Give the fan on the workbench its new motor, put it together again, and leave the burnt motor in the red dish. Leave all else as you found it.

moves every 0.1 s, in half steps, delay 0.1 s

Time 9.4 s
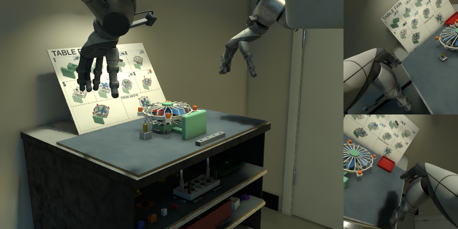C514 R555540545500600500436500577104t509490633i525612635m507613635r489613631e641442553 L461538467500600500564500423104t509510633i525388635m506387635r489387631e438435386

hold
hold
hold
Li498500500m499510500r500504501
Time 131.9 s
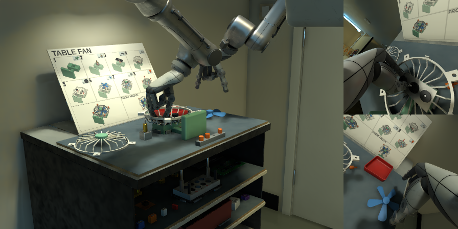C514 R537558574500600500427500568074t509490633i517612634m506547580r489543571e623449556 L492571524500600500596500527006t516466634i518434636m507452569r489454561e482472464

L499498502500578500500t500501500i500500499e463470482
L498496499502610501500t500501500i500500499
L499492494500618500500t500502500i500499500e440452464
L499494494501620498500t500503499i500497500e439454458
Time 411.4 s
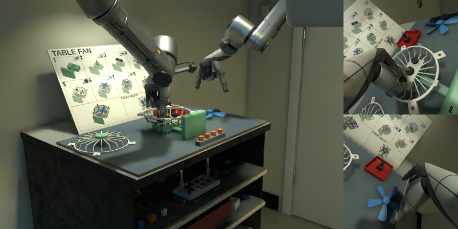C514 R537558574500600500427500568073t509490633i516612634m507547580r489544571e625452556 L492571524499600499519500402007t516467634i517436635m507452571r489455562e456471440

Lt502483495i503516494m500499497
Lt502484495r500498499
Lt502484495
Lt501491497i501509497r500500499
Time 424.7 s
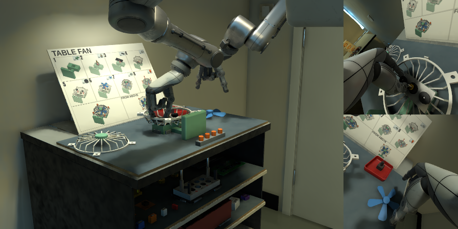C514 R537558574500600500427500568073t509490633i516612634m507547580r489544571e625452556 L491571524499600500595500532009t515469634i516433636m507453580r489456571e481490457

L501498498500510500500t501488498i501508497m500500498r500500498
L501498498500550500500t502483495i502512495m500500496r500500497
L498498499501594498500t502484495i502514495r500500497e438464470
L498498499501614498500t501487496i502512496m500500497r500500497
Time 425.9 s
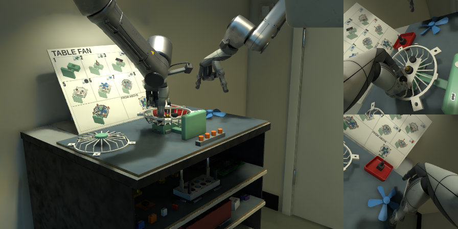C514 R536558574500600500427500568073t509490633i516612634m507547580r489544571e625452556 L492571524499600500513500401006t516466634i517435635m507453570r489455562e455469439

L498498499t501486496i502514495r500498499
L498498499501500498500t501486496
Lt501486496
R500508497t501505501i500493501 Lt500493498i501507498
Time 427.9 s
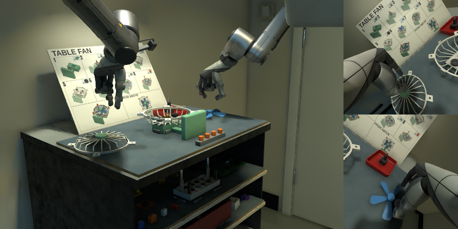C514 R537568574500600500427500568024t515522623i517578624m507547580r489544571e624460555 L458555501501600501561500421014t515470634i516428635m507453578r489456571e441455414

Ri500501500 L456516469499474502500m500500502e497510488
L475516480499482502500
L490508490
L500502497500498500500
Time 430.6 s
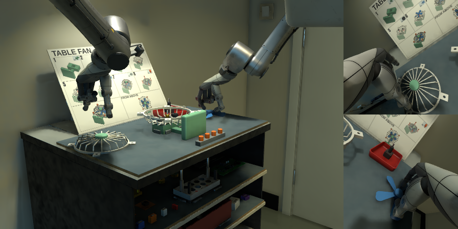C514 R536579574500600500427500568023t515523623i517578624m507547580r489544571e622470554 L450558495500600501573500432073t509510633i516388634m507453580r489456571e440457410

Rt501505500
R501498498500498500500t501505500i501495500
Rt501505500i500495500
Rt501505500i500495500
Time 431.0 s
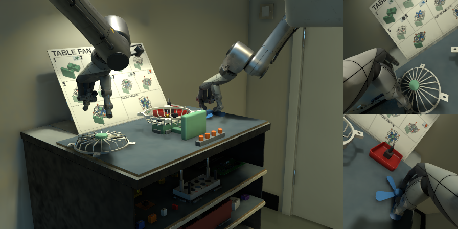C514 R536579574500600500426500568014t516529623i518572624m507547580r489544571e622470554 L450558495500600501573500432073t509510633i516388634m507453580r489456571e440457410

Rt501505500i500495500
Rt501505500i501495500
Rt501502500i501495500
R501498498t500503499i500498499
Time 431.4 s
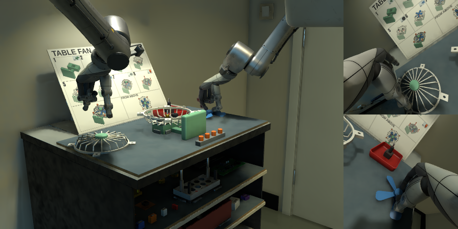C514 R536579574500600500426500568008t517534623i518568624m507547580r489544571e622470554 L450558495500600501573500432073t509510633i516388634m507453580r489456571e440457410

Rt501506498i501495498m500500498r500500498
R501496498m500500496r500500497
R501476498t501508498i501494498r500500497
R501452498t501508497i501493497m500500497r500500497
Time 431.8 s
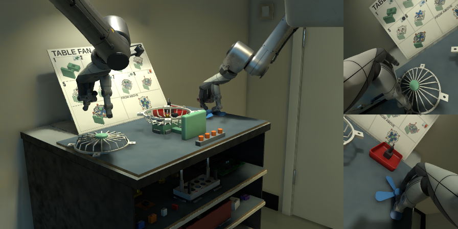C514 R536579574500600500426500568007t517534623i519567624m507547577r489544569e622470554 L450558495500600500573500432073t509510633i516388634m507453580r489456571e440457410

R500432497t501509497i501492496m500500497r500500497
R498422493t501509497i501491496m500500497r500500497e497436508
R486418479500502500500t501510497i501490496m500500497r500500497e484430505
R471424462t501510497m500500497r500501497
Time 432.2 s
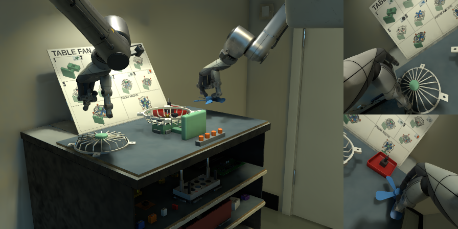C514 R536564573499600500427499568007t517534623i518568624m507547574r489544565e624459555 L450558495500600501573500432073t509510633i516388634m507453580r489456571e440457410

R446450438501500498500
R430482418t501510496m500500497r500501498e425498495
R420496408e409508490
R419500405t501510496i502490495m500501497r500501498e403512485
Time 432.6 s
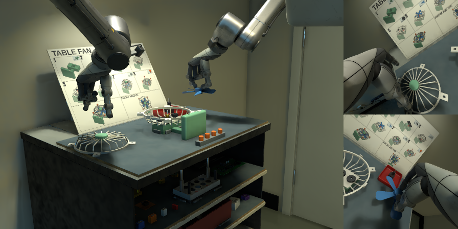C514 R523556559500600500427499568007t517534623i518568624m507547570r489545562e615452555 L450558495500600500573500432073t509510633i516388634m507453580r489456571e440457410

R421498403e402514480 L501496498
R424496406e406516475
R432496417e417518474
R444500432e431518475
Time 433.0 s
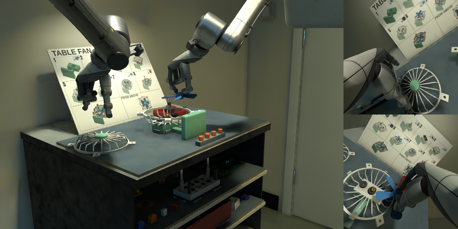C514 R506556540500600500427500568007t517534622i518568624m507548568r489546561e595454552 L449558495500600501573500432073t509510633i516388634m507453580r489456571e440456410

R461504449e450516479
R474504468e462512483
R489504484
hold
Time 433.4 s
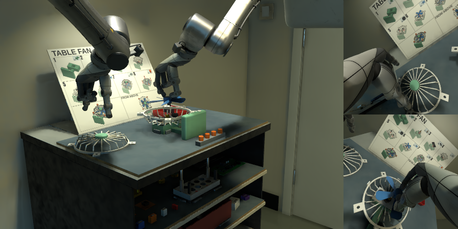C514 R498557531500600501427500568007t517534622i518568624m507548568r489546561e584457547 L449558495500600501573500432073t509510633i516388634m507453580r489456571e440457410

hold
hold
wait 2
R503500500
R503504500502500504500
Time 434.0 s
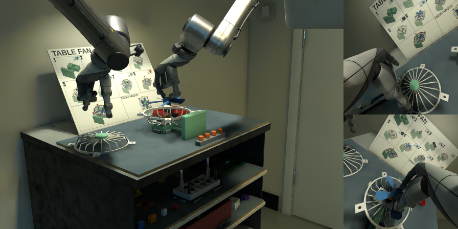C514 R498557530500600501427500568007t517534622i518568624m507548568r489546561e583458547 L449558495500600501573500432073t509510633i516388634m507453580r489456571e439457410

R504508498504500505500
R506510499504500505500
R506512499502500504500
R504510498502500504500
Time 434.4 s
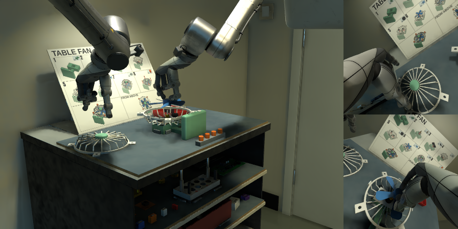C514 R498559530497600502427496568007t517534622i518568624m507548568r489546561e584461547 L449558495500600501573500432073t509510633i516388634m507453580r489456571e439457410

R504510498502500504500
R503510500
R503508500
R503508500
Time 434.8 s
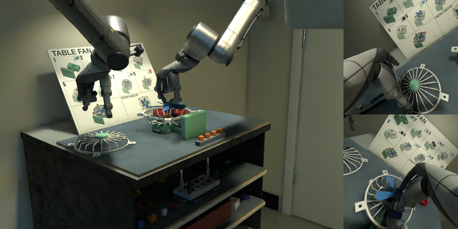C514 R498561530495600503427494568007t517534622i518568624m507548568r489546561e585464547 L449558495500600501573500432073t509510633i516388634m507453580r489456571e439457410

R503508500
R501508498
R501508498
R501508498t501510497i502489495r500501499
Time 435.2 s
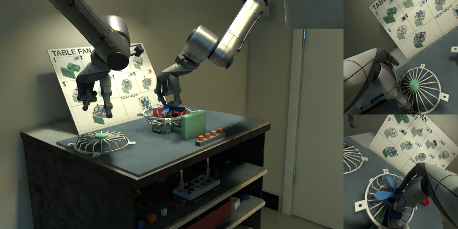C514 R498564530495600503427494568007t517534622i518568624m507548568r489546561e585466547 L449558495500600501573500432073t509510633i516388634m507453580r489456571e439457410

R503508500
R503508500
R503506500
hold
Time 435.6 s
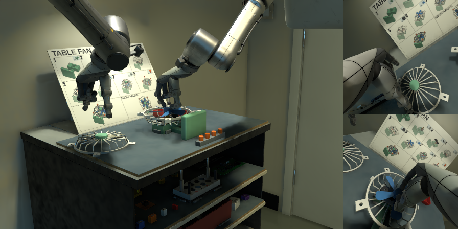C514 R498566530495600503427494568007t517534623i518568624m507548568r489547560e585468547 L449558495500600501573500432073t509510633i516388634m507453580r489456571e439457410

hold
hold
hold
Rt501505499i501495498 L503512500t501495501i500503501
Rt500500501i500499500 L503528500t501491501i500507501
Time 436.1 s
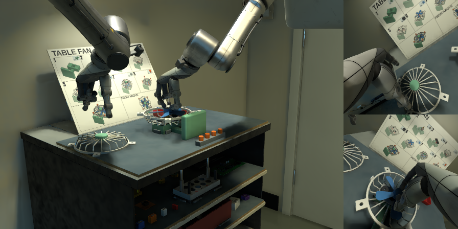C514 R498566530495600503427494568007t517534623i518568624m507548568r489547560e585468547 L449558495500600501573500432073t509510633i516388634m507453580r489456571e440457410

Rt500499500i500501500 L501536498t502489501i500509501
R501496498e494494498 L501534498t502490500i500510500
R503480500500496500500t500498500i500502500e494480501 L501520498t502491499i500510500
R506462502500492500500t500498500i500502500 Lt502491496i500510497
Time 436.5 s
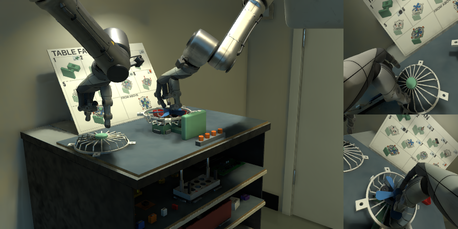C514 R498566530495600503427494568009t517534623i518569624m507548568r489547560e585468547 L449566495500600500573500432054t511496634i516400636m507453580r489456571e440462411

R518446516500486500500t499495500i499505500m500499505r500498505 L504498498t502491493i500510493
R533444533500480497500t499492499i499507499m500498508r500497507 Lt503490490i500510490
R554460557500474497500t499492499i499507499m500499509r500498508e568444527 Lt501496495i500505494
R571484575498472496500m500500507r500499506 Lt501497496i500504495
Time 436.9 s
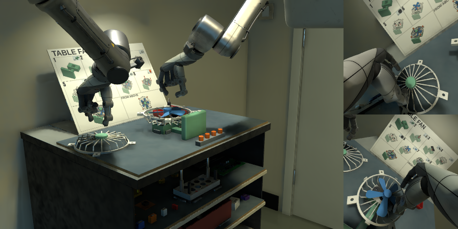C514 R503555535496600503419495559017t516527622i517575624m507547574r489544565e591458550 L450566495500600501573500432034t514484625i517415627m507453580r489456571e440463411

R578496583497470498500r500500504 Lt501498497i500503497
R578502583497468498500m500500502 Li500502498
R568502573498468496500m500500501r500500501 Lt500499501
R554504557498472496500r500500501 Lt499498503i500504499m500500499r500500499
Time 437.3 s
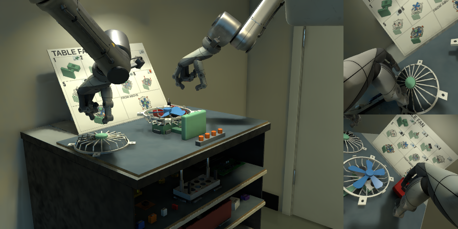C514 R518555552498600501408497539022t515524622i517578623m507547579r489544570e610452555 L450566495500600500573500432030t514482622i517418624m507453580r489456571e440463411

R539512541497476498500 Lt500501501i499500500m500500501r500500501
R528518529498480499500 Lt499500500i500501500m500500501r500500501
R516512515 Lt500500498i500498501
R506502505500496500500 Li500499500
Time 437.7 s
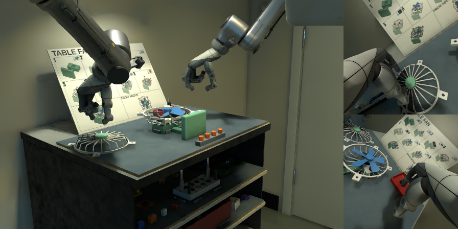C514 R526558560499600500403499523022t515524622i517578623m507547580r489544571e619451556 L450566495500600501573500432029t514482624i517419623m507453581r489456572e440463411

hold
Lm500500499
R501498498
hold
L503506500
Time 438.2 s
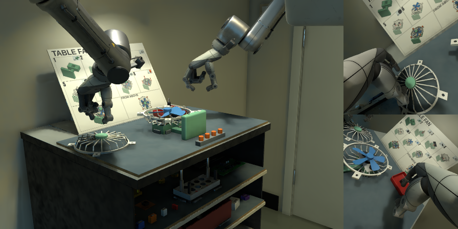C514 R526558561499600500402499522022t515524622i517578623m507547580r489544571e619452556 L450566495500600501573500432029t514481622i517418623m507453580r489456572e440463411

L506522502499502502500
L508536503e510530520
L504540501500502500500e509532517
L501536498e507526511
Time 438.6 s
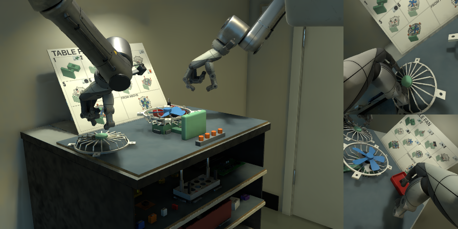C514 R526558561499600500402499522022t515524622i517578623m507547580r489544571e619452556 L450571496500600500573500431029t514481622i517418623m507453580r489456572e441466413

L501526498e507524508
L503516500
L501506498
hold
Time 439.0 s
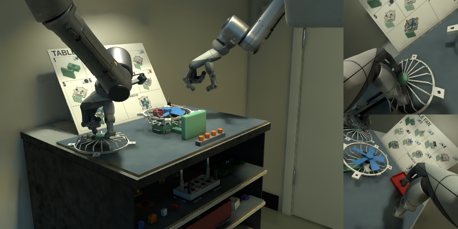C514 R526558561499600500402499522022t515524622i517578623m507547580r489544571e619452556 L451577496500600500572500431029t514481622i517418623m507453580r489456572e443471414

hold
Lt500497500i500503500
Lt501496500i501505500
hold
Li500505500
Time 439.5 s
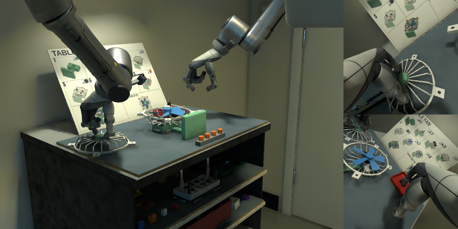C514 R526558561499600500402499522022t515524622i517578623m507547580r489544571e619452556 L450577496500600500572500431025t515478622i517422623m507453580r489456572e443471413

Lt500496500i500505500
Lt501496500i501505500
Lt501495500i501505500
Lt501495500i501505500
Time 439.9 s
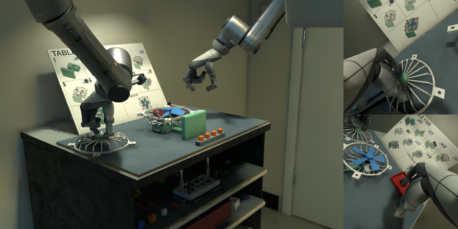C514 R526558561499600500402499522022t515524622i517578623m507547580r489544571e619452556 L450577496500600500572500431018t516474622i518427624m507453580r489456572e443471413

Lt500499500i499500500
Lt500496498i500504498r500500499
Lt500495499i500505498m500500497r500500497
Lt500495499i501506498
Lt500495499m500500497r500500497
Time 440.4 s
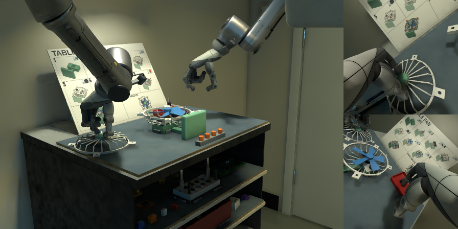C514 R526558561499600500402499522022t515524622i517578623m507547580r489544571e619452556 L450577496500600500572500431015t516472622i518429623m507453578r489456570e442471413

Lt500495499m500500497r500500497
Lt500495499
Lt500495499r500499498
hold
hold
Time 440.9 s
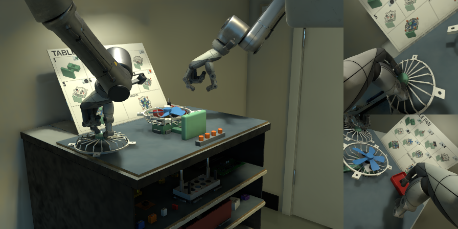C514 R526558561499600500402499522022t515524622i517578623m507547580r489544571e619452556 L450577496500600500572500431015t516472622i518429623m507453575r489455566e442471413

L502492497
L502486497
L501486498
Lt500494498i501506498m500500498r500500499
Lt500494499i501505499m500500497r500499497
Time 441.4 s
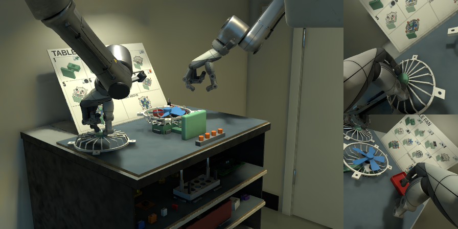C514 R526558561499600500402499522022t515524622i517578623m507547580r489544571e619452556 L450575496500600500572500431014t516472622i518430623m507453575r489455566e442470413

Lt500494499m500500497
L501496498t500495499m500500497r500499497
L501482498t500495499m500499498
L501466498
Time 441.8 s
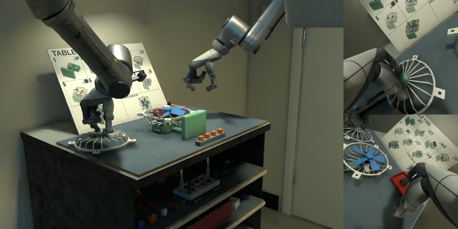C514 R526558561499600500402499522022t515524622i517578623m507547580r489544571e619452556 L451575496500600500572500431014t516471622i518429624m507453571r489454563e442469413

L501452498e494464501
L501444498e494456501
L504432501t500494498i501506497m500500499r500500499e494450498
L512426507t500495499i501505498e498450506
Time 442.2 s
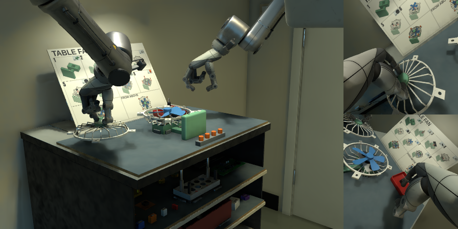C514 R526558561499600500402499522022t515524622i517578623m507547580r489544571e619452556 L451566496500600500572500431015t516471623i518429624m507452570r489454562e441463412

L536438523t500494498i501506497e507462530
L558456542t500495498i501505498e516480555
L582480558t500494498i501507497m500499499e527502576
L596490569t500494499i501506498e539512596
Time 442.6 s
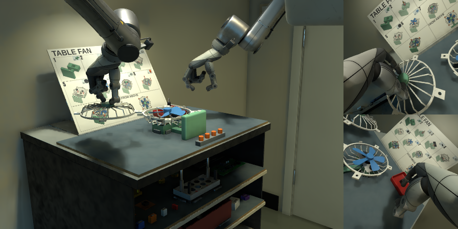C514 R526558560499600500402499522022t515524622i517578623m507547580r489544571e619452556 L458553501500600501572500431015t516472622i518429624m507452569r489454561e441454416

L603494572500498500500t500493498i501507497e549514601
L601500568t500492498i501508497e552520593
L594496565t500490497i501509496e557520590
L586498559t500489497i501511496e556516578
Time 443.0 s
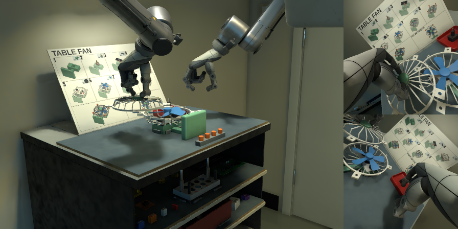C514 R526558561499600500402499522022t515524622i517578623m507547580r489544571e619452556 L478552516500600500573500432015t516472622i518430624m507451568r489454561e451457436

L572498548t500488496i502512495r500499499
L555500537t500488496
L539506525t500487496
L526512515t500491498i502509497
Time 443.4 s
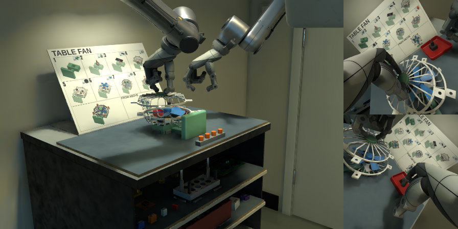C514 R527558561499600500402499522022t515524622i517578623m507547580r489544571e619452556 L494553527500600500573500432015t516472622i518430624m507451568r489453560e461460449

L512510507t500494499i501506498
L503502500t500494499r500500501
Lt500494499
Lt500494498r500501501
